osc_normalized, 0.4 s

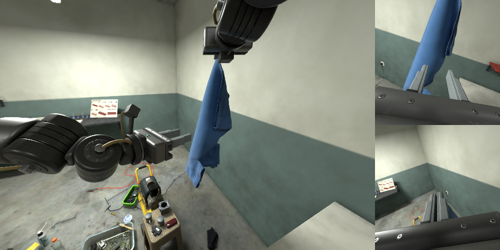R 616 -97 1497, 98 -2 -17, -2 -100 0, 3. L 504 18 1270, 68 -73 -7, -73 -68 0, 40. Base. Head 0 20. Camera 144 1 1435, 94 0 -35, 0 -100 0

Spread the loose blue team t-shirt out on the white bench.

[0.001, -0.006, 0.002, 0.000, 0.000, 0.000, 0.95, 0.000, -0.004, 0.003, 0.000, 0.000, 0.000, 0.27, 0.058, -0.007, -0.376, 0.000, 0.000]
